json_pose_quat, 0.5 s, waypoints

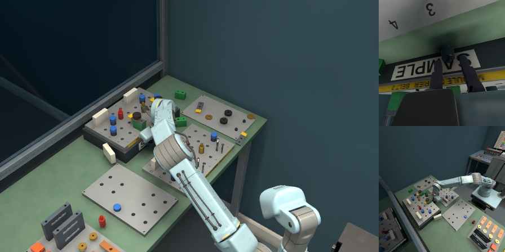R 687 -291 910, 33 -4 -94, 8 100 -2, 32. Base. Camera -138 662 2070, 42 -63 -66, -81 -59 4
{"arm": {"position": [0.687, -0.291, 0.910], "rotation": [0.170, 0.037, 0.985, -0.015], "gripper": 0.032}, "base": [0.000, 0.000, 0.000]}

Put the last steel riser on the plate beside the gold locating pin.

{"arm": {"position": [0.687, -0.291, 0.894], "rotation": [0.172, 0.038, 0.984, -0.012], "gripper": 0.017}}
